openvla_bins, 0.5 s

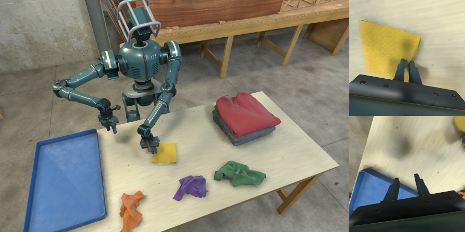R -388 89 1301, 1 72 70, 89 31 -33, 40. L -128 231 1356, 22 70 68, -97 16 16, 12. Base. Camera 1938, 0 -71 -70

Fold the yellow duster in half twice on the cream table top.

128 128 128 128 128 128 92 119 128 126 129 115 141 71 128 128 128
